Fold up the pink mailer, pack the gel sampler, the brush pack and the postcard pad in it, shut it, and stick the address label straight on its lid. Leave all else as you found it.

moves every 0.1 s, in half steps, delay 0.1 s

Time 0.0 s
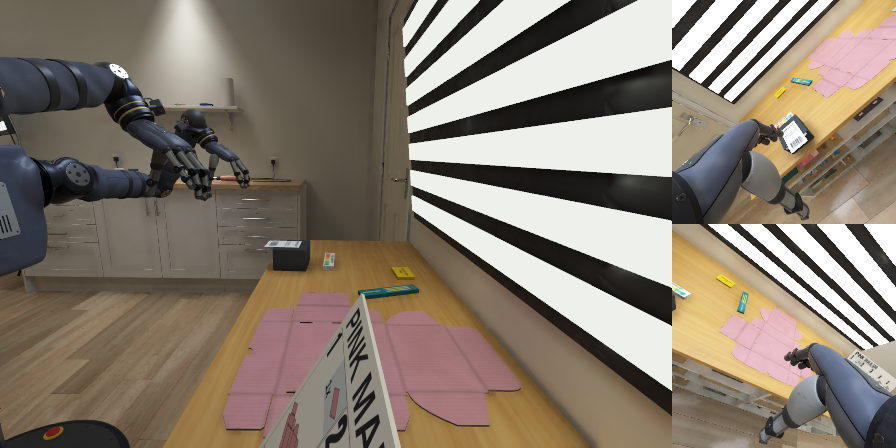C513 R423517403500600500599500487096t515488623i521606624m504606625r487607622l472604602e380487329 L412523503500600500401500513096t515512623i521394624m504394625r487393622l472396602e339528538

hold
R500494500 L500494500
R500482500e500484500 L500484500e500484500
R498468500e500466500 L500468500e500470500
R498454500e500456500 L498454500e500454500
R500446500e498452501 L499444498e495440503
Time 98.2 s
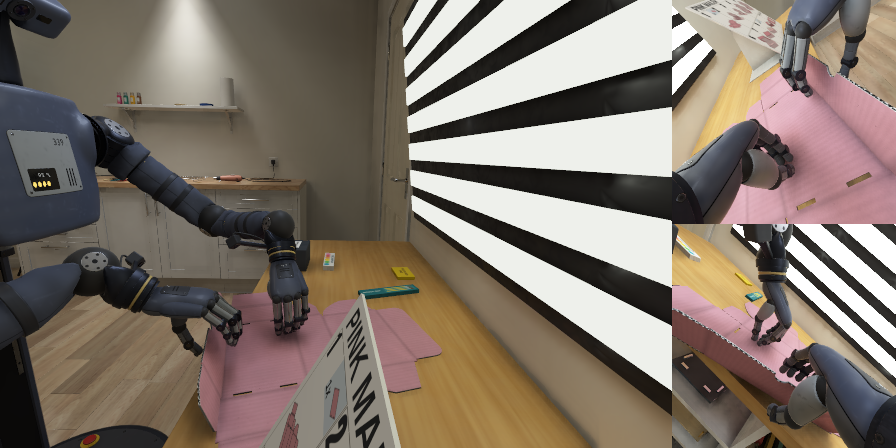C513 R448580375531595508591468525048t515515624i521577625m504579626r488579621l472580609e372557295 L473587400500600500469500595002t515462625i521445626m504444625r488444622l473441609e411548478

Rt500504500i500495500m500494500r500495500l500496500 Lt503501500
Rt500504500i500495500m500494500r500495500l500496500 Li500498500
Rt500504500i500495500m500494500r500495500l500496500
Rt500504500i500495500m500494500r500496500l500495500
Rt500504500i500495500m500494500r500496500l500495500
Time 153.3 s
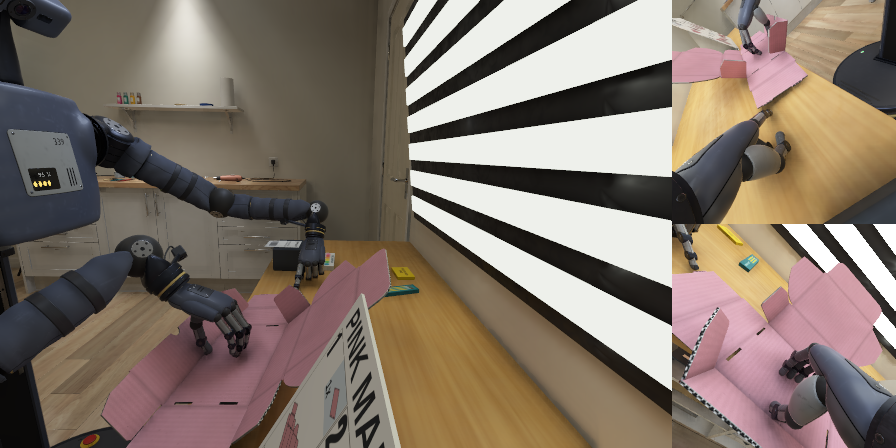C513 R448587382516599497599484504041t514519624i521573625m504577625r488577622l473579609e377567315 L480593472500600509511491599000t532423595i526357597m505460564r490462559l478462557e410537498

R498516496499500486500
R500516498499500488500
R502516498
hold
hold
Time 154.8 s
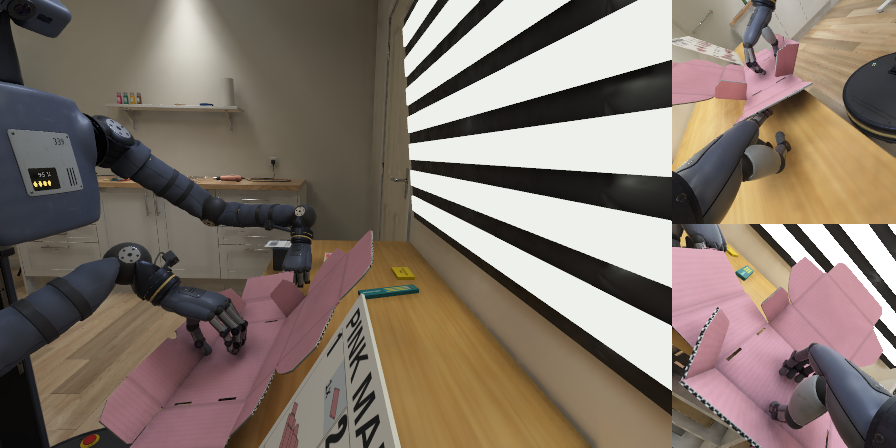C513 R448587382524597497597476505041t514519624i520574625m504577625r488577622l473579609e374567314 L471592450500600501511499599000t532423595i528356596m505460564r490462559l478462557e404544497

L487494481498500502500i499500499
Li498500500
Li498501502
Li498502504
L502500500i499503504
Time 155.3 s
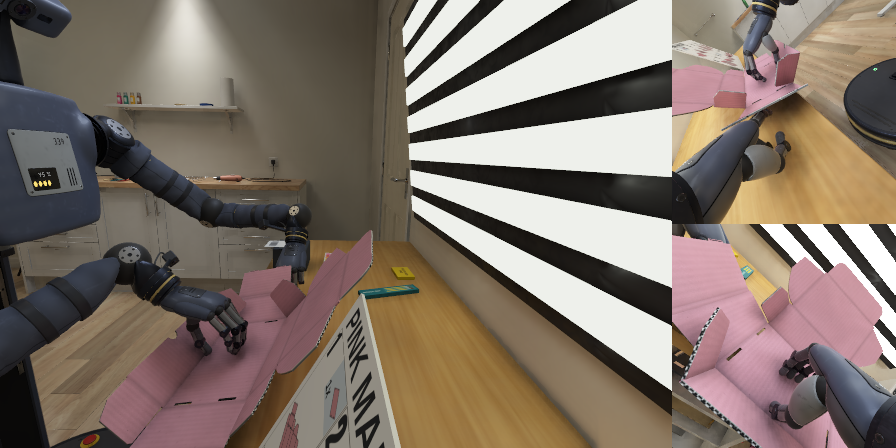C513 R448587382524597497597476505041t514519624i520574625m504577625r488577622l473579609e374567314 L468590446500600500511500599000t532423595i525357597m505460564r490462559l478462557e402546498

Li500501501
Li501499498
L502500500
Li501498498
Li502498498
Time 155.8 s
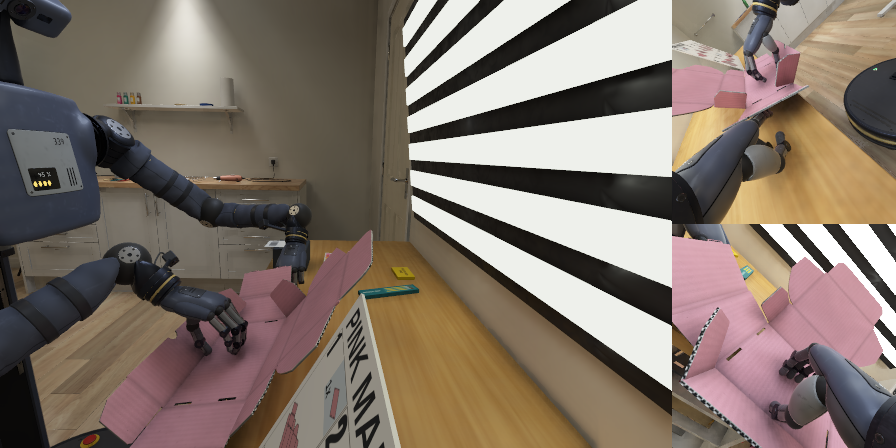C513 R448587382524597497597476505041t514519624i520574625m504577625r488577622l473579609e374567314 L468590446499600500511500599000t532423595i526358598m505460564r490462559l478462557e402545498

L502500500i502497497
Li501499499
R504516498498500504500 Li500501500
R506522498499500510500 Li499501501
R506524498499500516500 Li499501501
R508528497497500520500 L502502500
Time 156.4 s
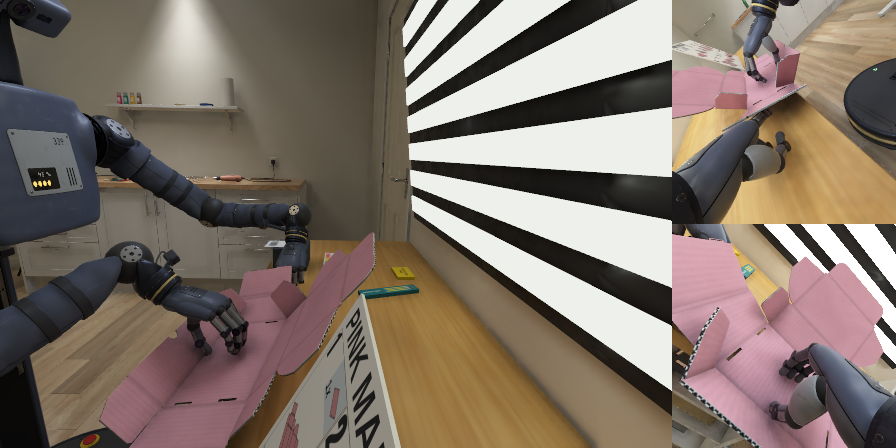C513 R448587382520598497598480505041t514519624i520574625m504577625r488577622l473579609e376567315 L468590446500600500511500599000t532423595i527356597m505460564r490462559l478462557e402545498

R508528497498500522500
R508530495498502522500
R506530496498502522500 Li501499498
R504530496497500520500
R502530496497500514500 Li501498497
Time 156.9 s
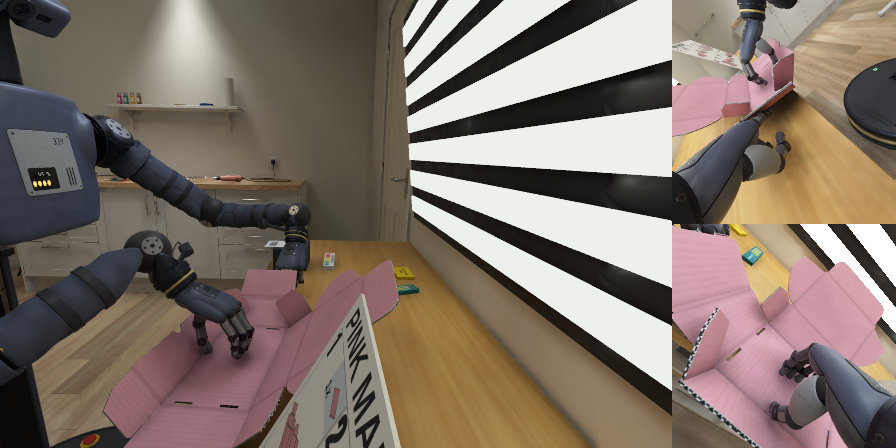C513 R449588382503600497600497504041t514519624i520574625m504577625r488577622l473579609e381566318 L468590447500600500511500599000t532423595i526357598m505460564r490462559l478462557e402545498

Li501498497
hold
Li500499499
R496530496 Li500500502
Li499503505
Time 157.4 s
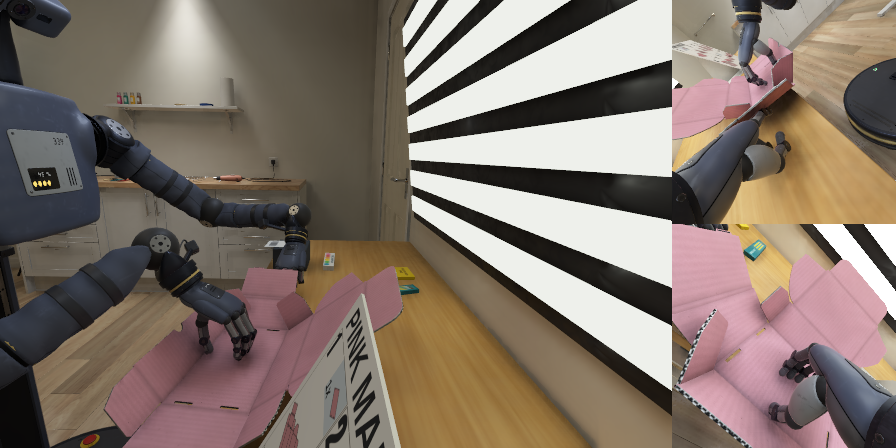C513 R449588382499600497600501504042t514517624i520572624m504576625r488577622l473579609e382566319 L468590447500600500511500599000t532423595i527355595m505460564r490462559l478462557e402545498

Li499504506
L504502500500500500500i498504505
Li499501500
Li500498497
Li501495494
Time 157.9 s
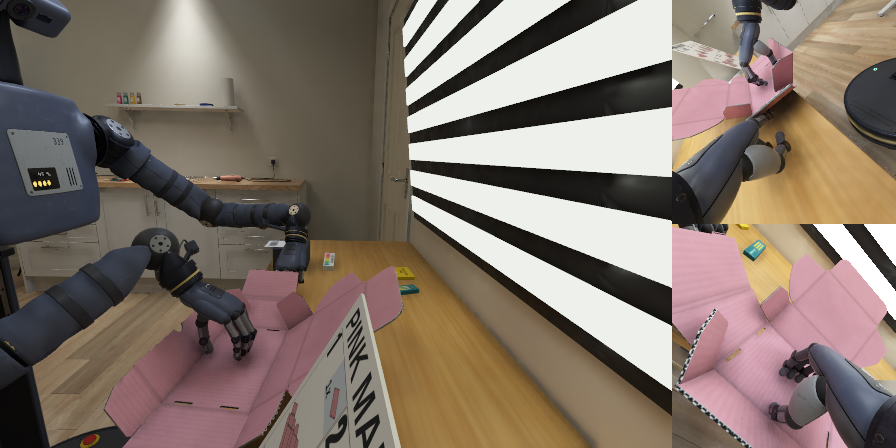C513 R449588382499600497600501504042t514517624i520572624m504576625r488577622l473579609e382566319 L468590447500600500511500599000t532423595i526360601m505460564r490462559l478462557e402545498

L499498492i501495494
L492492478i501495494
L490484467i501497496
L493478460i502496493
L497474456i502496493
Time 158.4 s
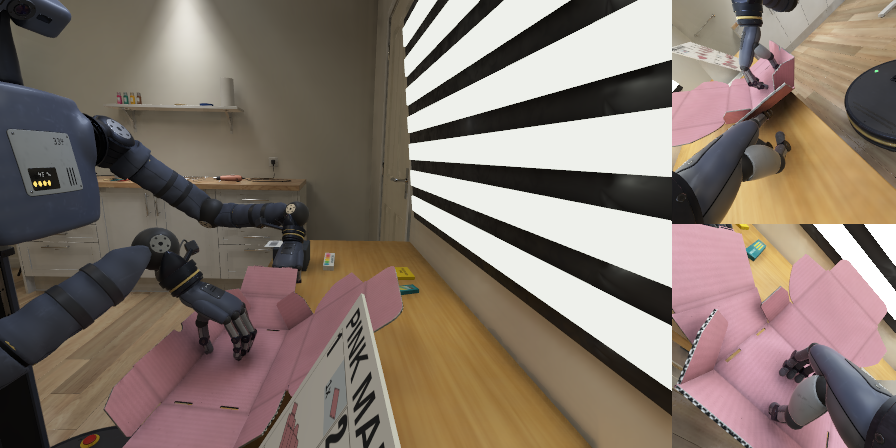C513 R449588382499600497600501504042t514517624i520572624m504576625r488577622l473579609e382566319 L466588443500600500511500599000t532423595i526356597m505460564r490462559l478462557e402546497

L499476452
L498484448i502495493
L498492448
L498498450500500500500
L499504456i500496493
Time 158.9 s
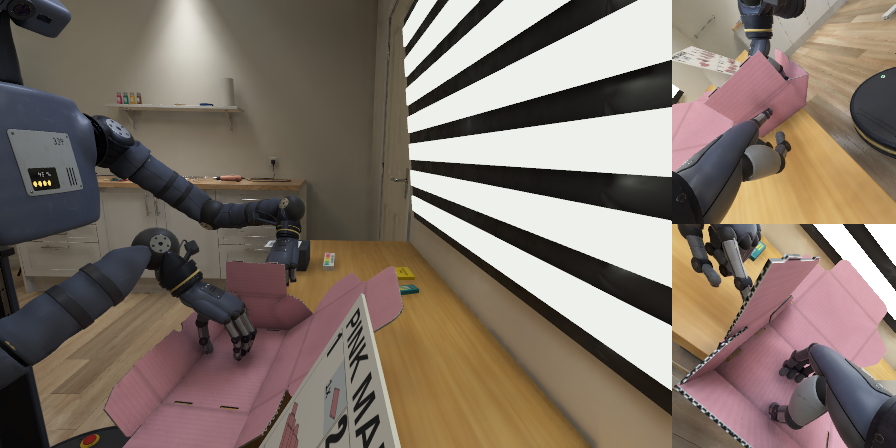C513 R449588382499600497600501504042t514517624i520572624m504576625r488577622l473579609e382566319 L465583429500600500511500599001t532423595i528355595m505460564r490462559l478462557e405547492

L500506466
Li498495493
L501504492
Li497495493
Li498496493
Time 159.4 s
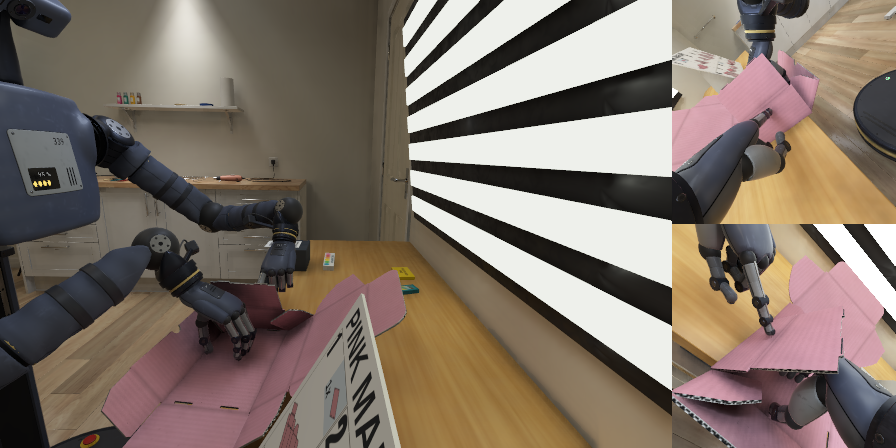C513 R449588382499600497600501504042t514517624i520572624m504576625r488577622l473579609e382566319 L464583424500600500511500599001t532423595i527354594m505460564r490462559l478462557e406548490

Li499496493
Li500496493
L507504510i502496493
L508506527i503496493
L511506545i504496493
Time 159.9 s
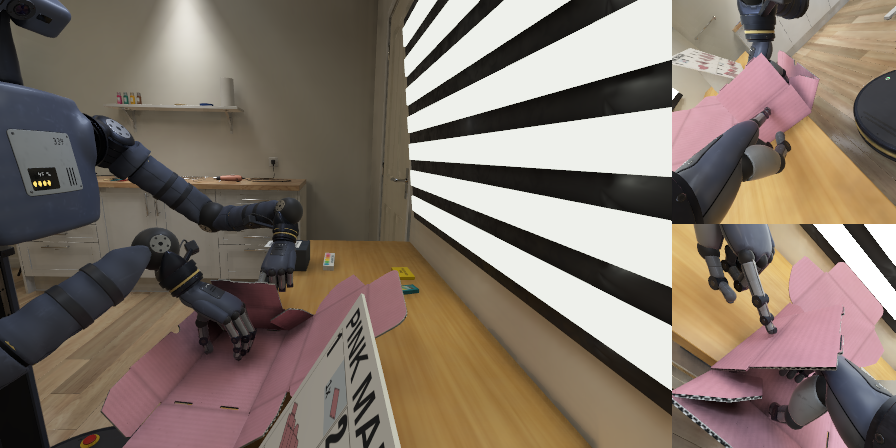C513 R449588382499600497600501504042t514517624i520572624m504576625r488577622l473579609e382566319 L464583426500600499511501599002t532423595i526352591m505460564r490462559l478462557e405548490

L512508555i505496493
L510506561
L511502567502498500500i501498496
L511500569502496500500i497502503
L511500569500496502500i496505507
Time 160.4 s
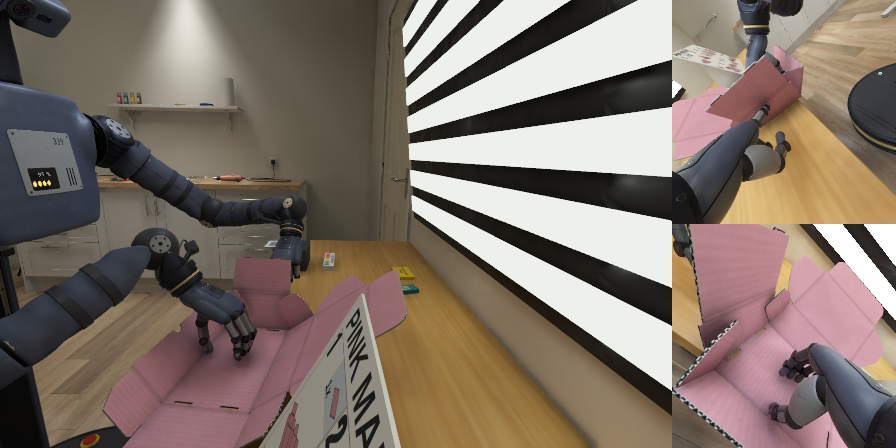C513 R449588382499600497600501504042t514517624i520572624m504576625r488577622l473579609e382566319 L466583441500600500510500599003t532423595i531349586m505460564r490462559l478462557e403545497

L512498551500492506500i497503505
L514496525503486512500i499501502
L513490507503480518500
L512484501504478522500i500501501
L514478499504476522500i500502502
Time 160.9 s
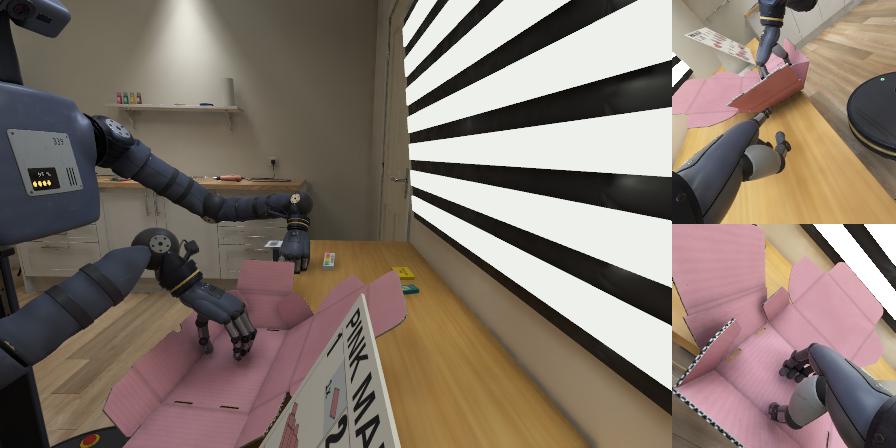C513 R449588382499600497600501504042t514517624i520572624m504576625r488577622l473579609e382566319 L468581451488599501496498600001t532423595i527354594m505460564r490462559l478462557e404542500

L514474499504474524500i500502503
L512472499504474526500
L510474499504474526500i500501501
L510478501502474524500
L512480501500474524500
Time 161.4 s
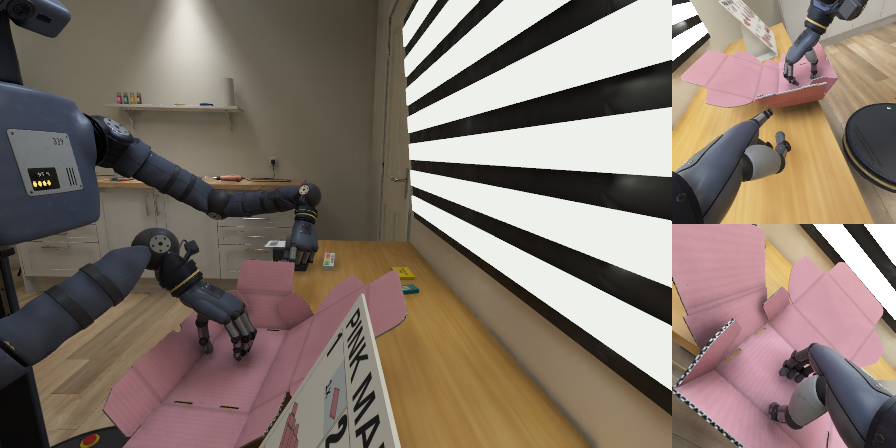C513 R449588382499600497600501504042t514517624i520572624m504576625r488577622l473579609e382566319 L470574450468595499475492597000t532423595i527357597m505460564r490462559l478462557e408539498

L512484501498474526500
L512488499494472525500
L510490497492472523500
L508492495492472523500
L510494495494472525500
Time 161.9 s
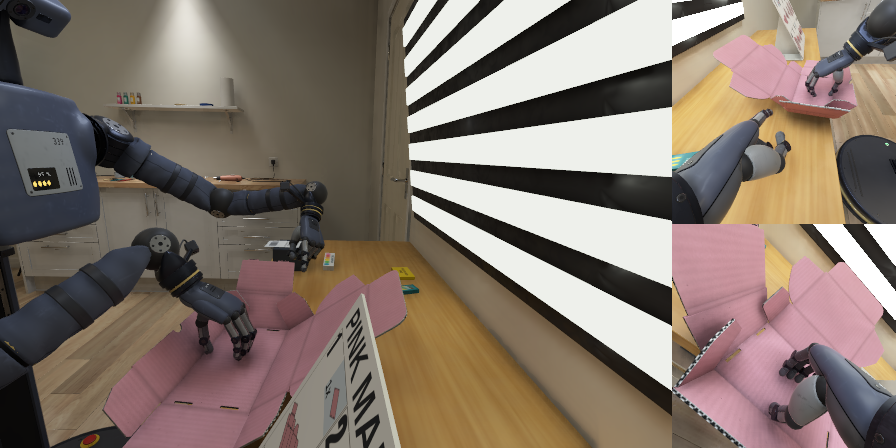C513 R449588382499600497600501504042t514517624i520572624m504576625r488577622l473579609e382566319 L471569450450585484454489588000t532423595i527357597m505460564r490462559l478462557e411537496

L510494493492472525500
L510494493492472523500
L508496493492472523500
L508498493492472523500
L508498493491472521500
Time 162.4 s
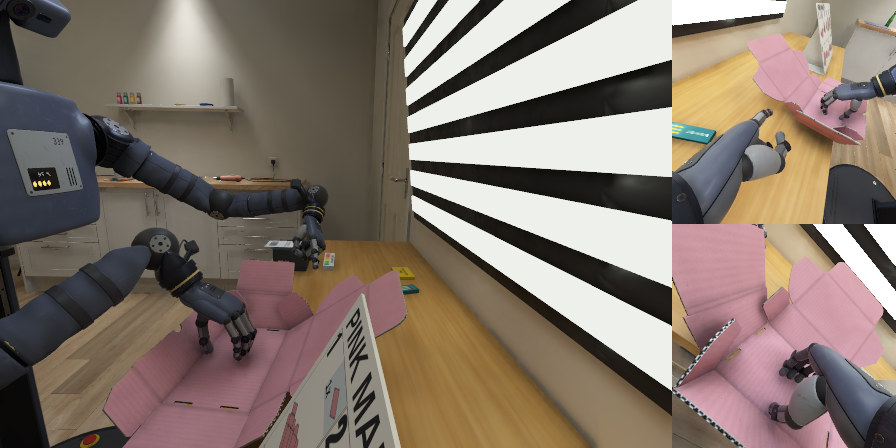C513 R449588382499600497600501504042t514517624i520572624m504576625r488577622l473579609e382566319 L472566447439571464435482574000t532423595i527357597m505460564r490462559l478462557e410539495

L506498494489472517500
L506498494487472513500
L506498496487472511500
L504498496487472511500e469518516
L504500494487474511500
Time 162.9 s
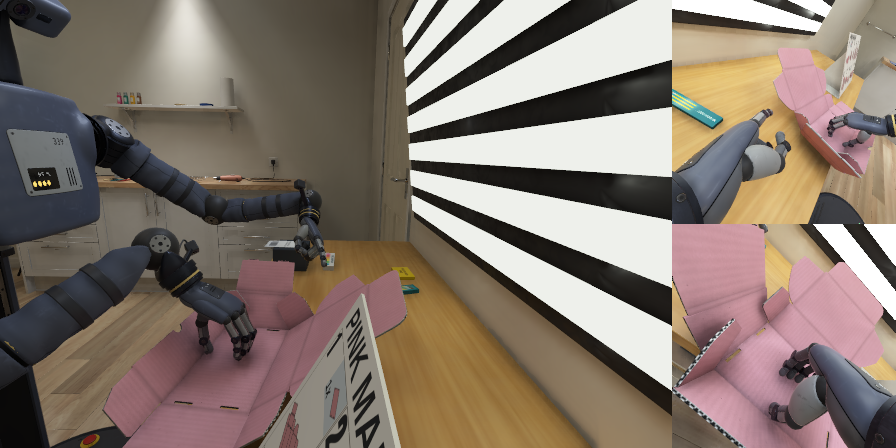C513 R449588382499600497600501504042t514517624i520572624m504576625r488577622l473579609e382566319 L473565445443557441420479557000t532423595i527356597m505460564r490462559l478462557e405543497

L503500492487474511500
L503500492489474511500
L503500492489476509500
L503502492489478509500
L503502492489480509500
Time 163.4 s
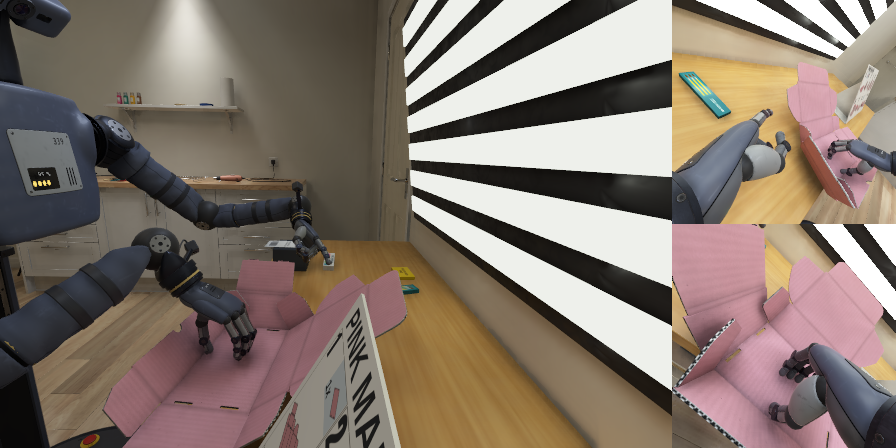C513 R449588382499600497600501504042t514517624i520572624m504576625r488577622l473579609e382566319 L473563442454545423411477539000t532423595i527356597m505460564r490462559l478462557e397548500

L504502494491480509500
L504502494490482507500
L502502494494486504500
hold
hold
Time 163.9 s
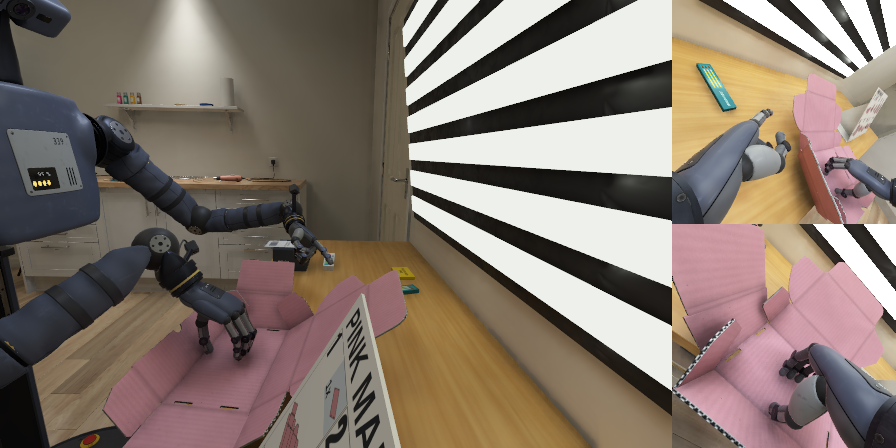C513 R449588382499600497600501504042t514517624i520572624m504576625r488577622l473579609e382566319 L473563440465537414407474527000t532423595i527356597m505460564r490462559l478462557e390553500

hold
hold
L504504500
L506506498
hold
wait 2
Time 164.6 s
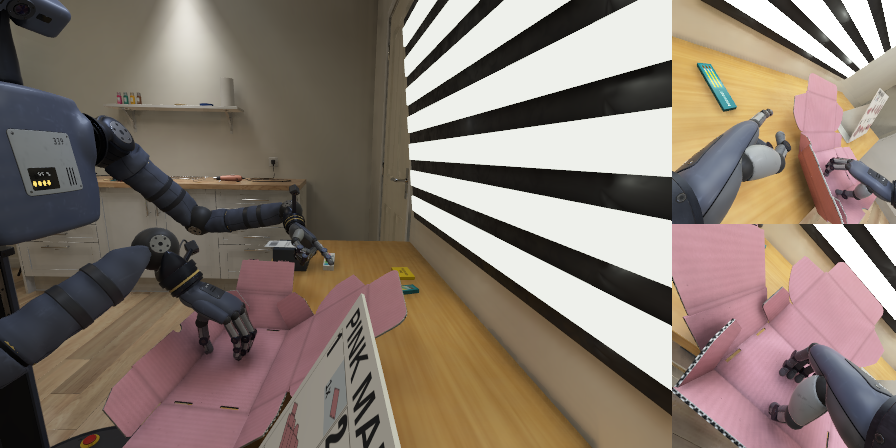C513 R449588382499600497600501504042t514517624i520572624m504576625r488577622l473579609e382566319 L474563440465537414407475527000t532423595i527356597m505460564r490462559l478462557e390553500

Lt501503504i499501501m500500501
Lt501524522i498504504m500498516r500501503l500501502
Lt496564532i496509507m499477542r499492535l500501517
Lt486595516i495510508m499436548r496455556l497480544
Lt483590492i496509506m499416528r493415543l492436541
Lt487558480m499432503r494419515l490414510
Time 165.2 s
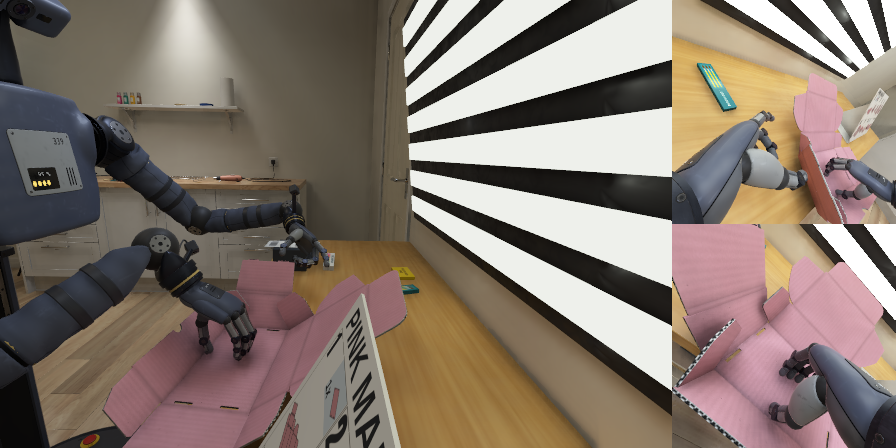C513 R449588382499600497600501504042t514517624i520572624m504576625r488577622l473579609e382566319 L474563440465537414407475527086t525496626i522366605m504422614r486443607l476457589e390553500

Lt498525485m500466492r502447490l494433485
Lt499507494m500488495r504480491l498469479
Lt500502498m500496498r503491495
hold
Lt499500498
